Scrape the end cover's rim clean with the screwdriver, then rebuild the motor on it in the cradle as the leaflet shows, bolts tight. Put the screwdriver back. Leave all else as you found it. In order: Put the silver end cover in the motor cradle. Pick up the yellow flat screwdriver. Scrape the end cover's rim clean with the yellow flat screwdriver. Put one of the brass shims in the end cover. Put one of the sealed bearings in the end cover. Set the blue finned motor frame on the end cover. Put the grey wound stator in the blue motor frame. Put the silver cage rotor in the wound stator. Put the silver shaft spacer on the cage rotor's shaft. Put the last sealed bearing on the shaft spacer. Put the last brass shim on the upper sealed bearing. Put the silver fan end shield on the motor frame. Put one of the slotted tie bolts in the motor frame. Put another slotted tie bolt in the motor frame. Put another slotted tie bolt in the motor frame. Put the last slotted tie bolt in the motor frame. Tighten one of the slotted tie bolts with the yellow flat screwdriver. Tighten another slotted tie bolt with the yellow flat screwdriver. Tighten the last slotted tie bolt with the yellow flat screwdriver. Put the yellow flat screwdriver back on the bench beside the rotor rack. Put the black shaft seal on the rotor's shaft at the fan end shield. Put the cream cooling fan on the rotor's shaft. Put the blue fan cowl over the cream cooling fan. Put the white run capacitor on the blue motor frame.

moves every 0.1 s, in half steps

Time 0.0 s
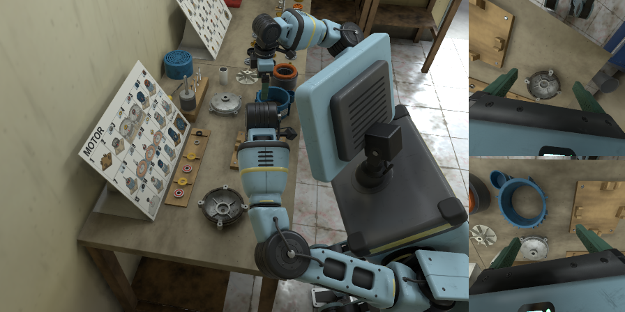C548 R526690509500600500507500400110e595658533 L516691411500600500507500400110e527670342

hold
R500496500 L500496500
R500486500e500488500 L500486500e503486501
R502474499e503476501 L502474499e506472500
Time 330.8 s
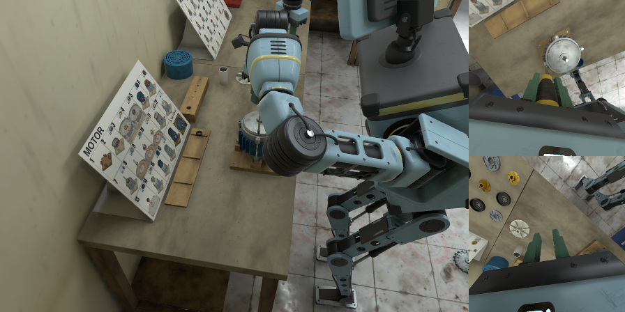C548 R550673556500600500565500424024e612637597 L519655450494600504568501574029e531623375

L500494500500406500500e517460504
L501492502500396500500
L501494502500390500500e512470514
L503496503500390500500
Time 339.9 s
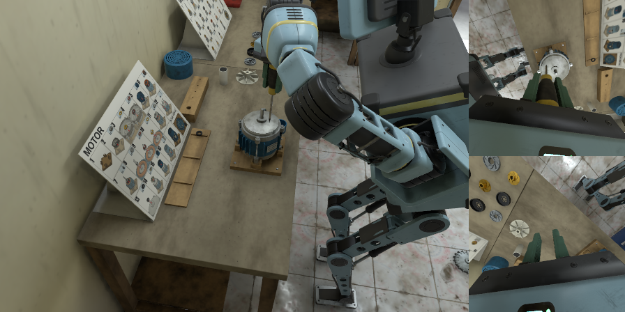C548 R550672556500600500565500424024e612637597 L528649455498600495415500552029e541603382

L520496518500396500500e523468521
L517496521500396500500e524470523
L513498523502396499500
L508500525502398499500e504494520
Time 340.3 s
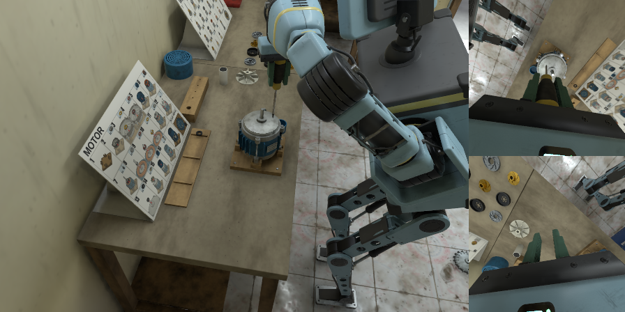C548 R550673556500600500565500424024e612637597 L532648460502600495403500475029e546596387

L502502527500400500500e488512520
L498506527499400498500e483518517
L495504526502400499500e489510515
L495504526500400500500e495504515
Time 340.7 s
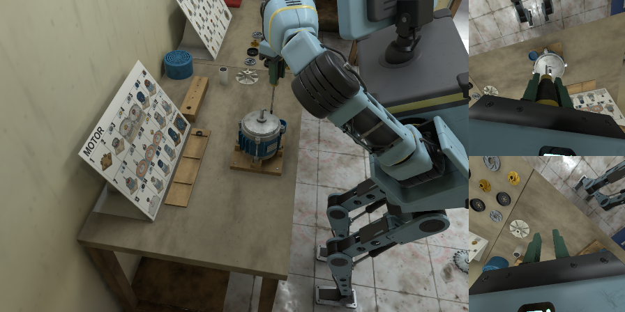C548 R550672556500600500565500424024e612637597 L531649466505600498447501415029e544598391

L494504524500400500500e495506515
L493506525500400500500e499502513
L488506524500400500500e496504512
L487506522500402500500e501498513
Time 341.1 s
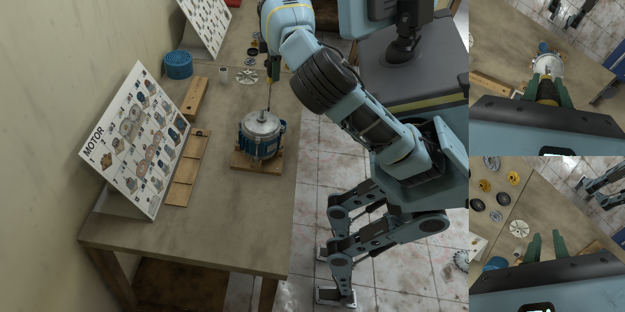C548 R550672556500600500565500424024e612637597 L529650471506600502521500402029e543599394

L487510522501402502500e501500513
L487506522501402502500e492512512
L487506520502404499500e481524512
L488506518500416500500e492512512
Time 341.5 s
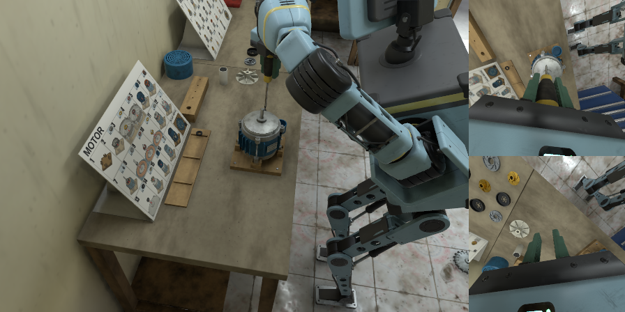C548 R550673556500600500565500424024e612637597 L526652475503600505581501442029e541602397

L490506513500434500500e505494513
L493502509500458500500
L497500503500482500500
hold
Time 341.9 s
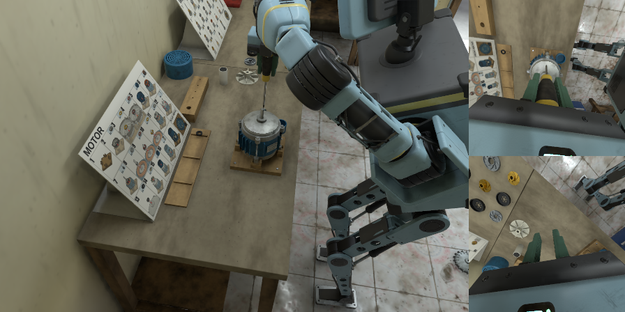C548 R550672556500600500565500424024e612637597 L525653477501600506596501473029e542601399

hold
hold
hold
L503502514500492500500
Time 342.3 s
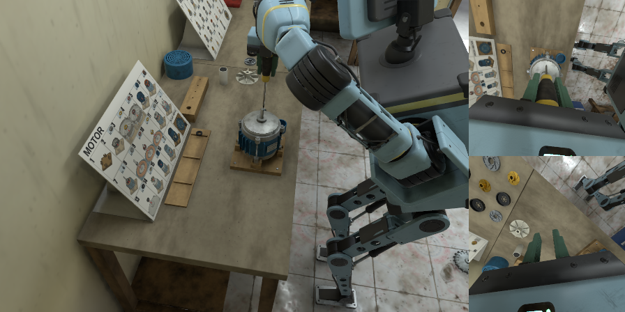C548 R550673556500600500565500424024e612637597 L525653477501600506596501473029e542601399

L506508526500482500500
L507516529500478500500
L505522524500478500500
L503526512500486500500
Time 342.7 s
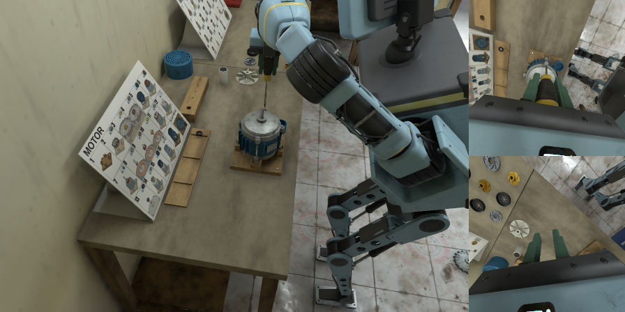C548 R550673556500600500565500424024e612637597 L526657483500600505599500489029e543601404

L501524504500504500500
L504514499500550500500
L504514499500594500500e477530496
L503514497499614498500e473536498
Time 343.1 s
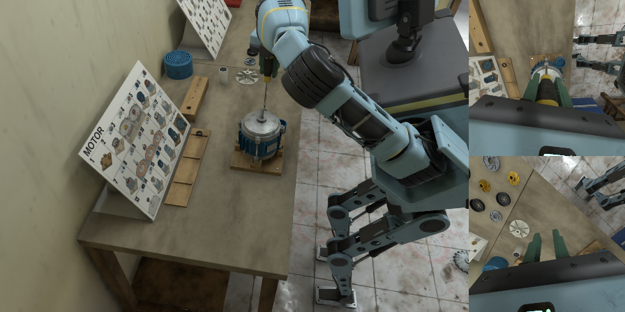C548 R550673556500600500565500424024e612637597 L527658483502600505584501445029e540604404

L503514497499618498500e473540502
L502514495500618500500e475540501
L502514495500618500500e477538503
L500514494499618498500e481536506
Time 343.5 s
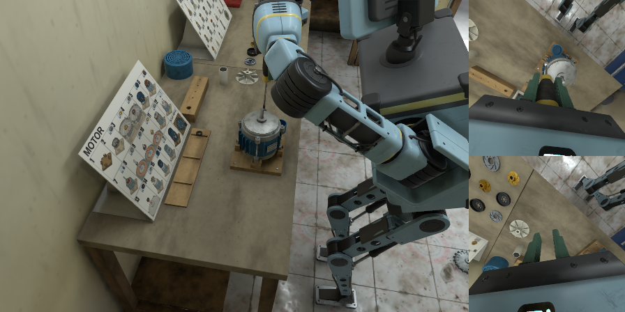C548 R550672556500600500565500424024e612637597 L527658482504600501511501401029e536611405

L498514494499620498500e483534507
L498514494499620498500e483534507
L496514495499618498500e486530508
L496514495499618498500e488528507
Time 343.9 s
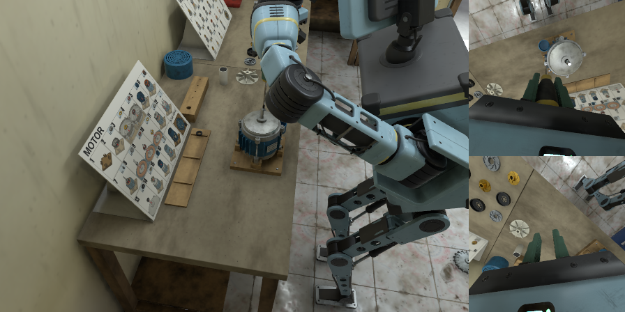C548 R550672556500600500565500424024e612636597 L527658481503600497429500429029e533616407

L494514496499620498500e488530507
L495514498499620498500e488528509
L494514500499618498500e490526506
L494514500499618498500e490526506
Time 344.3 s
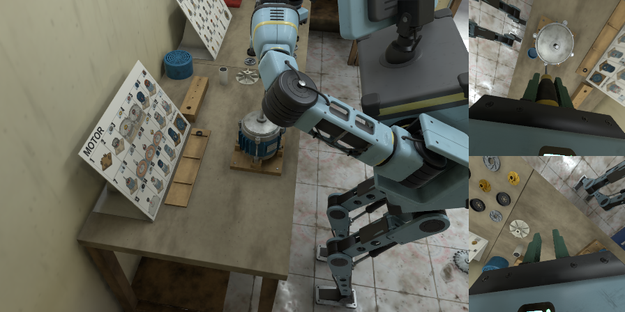C548 R550672556500600500565500424024e612637597 L526658481499600495401499510029e531621408

L494514502499620498500e491524504
L494514502499620498500e491522499
L495514504497618499500e492522501
L496514506497618499500e491526499
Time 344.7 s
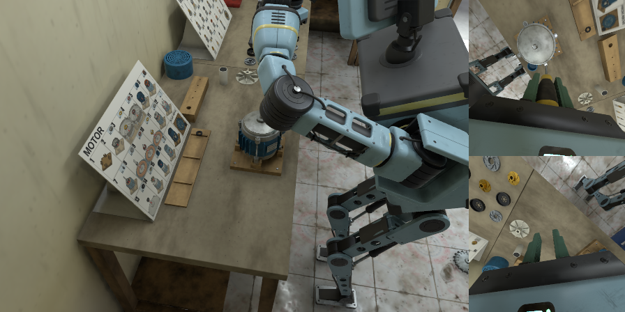C548 R550672556500600500565500424024e612637597 L526658481495600497445500584029e530624409

L496514506497620499500e491526499
L498514505499620498500e490526497
L500514504499618498500e491524499
L500514506497618499500e492526497
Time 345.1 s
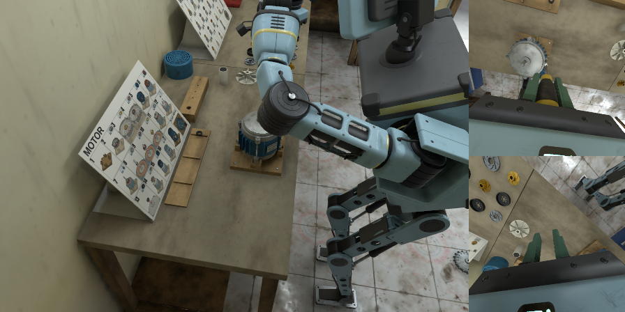C548 R550673556500600500565500424024e612637597 L525658482494600502531500595029e528628409

L502514506498618501500e492524497
L504514505498618501500e493522499
L501516504499610498500e494522500
L501516502499570498500
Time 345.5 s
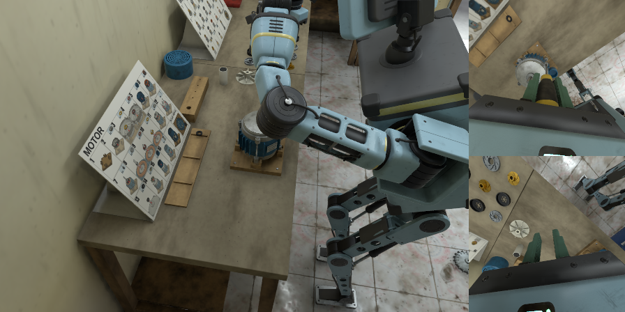C548 R550672556500600500565500424024e612637597 L526658483497600505590501543029e528632409

L498516501500526500500
hold
hold
L498504501
L498494501499492498500e503486497
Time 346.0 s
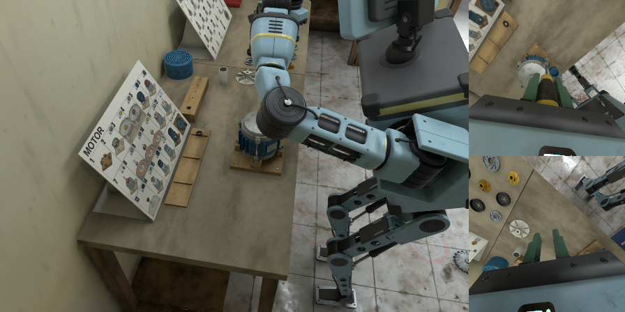C548 R550673556500600500565500424024e612637597 L526658483497600505592501538029e527632409

L496492500500452500500e507476495
L494494496500408500500e507476495
L497500493500388500500
L498496494500384500500
